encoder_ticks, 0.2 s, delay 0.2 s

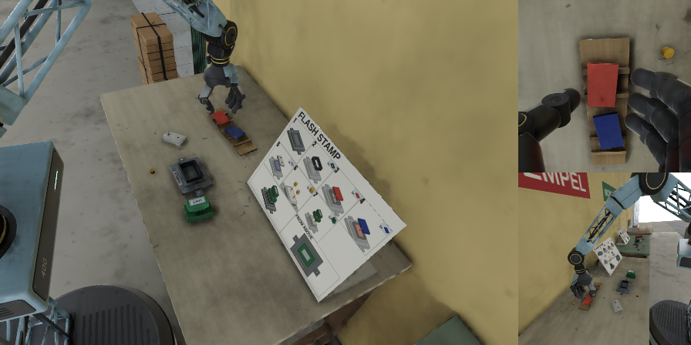R joints -49 55 -7 80 8 44 29, 621 561 871, 1 1 -100, 98 19 1, 55, tips 0 -40 176, 30 38 178, 0 38 178, -30 38 178. Torso joints 555. Base. Camera 423 -394 1616, 24 62 -75, 96 -28 8
1486,2679,1968,2957,2140,2554,2376,55,0,-40,176,30,38,178,0,38,178,-30,38,178,555,0,0,2048

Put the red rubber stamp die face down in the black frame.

1490,2698,1971,2948,2141,2549,2374,37,0,-34,176,30,31,178,0,31,178,-30,31,178,555,0,0,2048
